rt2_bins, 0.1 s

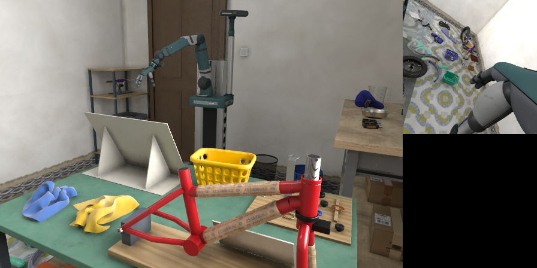R 479 -281 1033, -1 -1 -100, 82 -57 0, 96, tips 15 -12 123, 21 106 124, 4 106 125. Base. Camera 2259 928 1234, -89 -38 -26, -40 92 2

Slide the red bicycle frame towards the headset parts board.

0 128 128 136 128 128 128 0 128 128 128 128 128 128 128 128 128 128 128 128
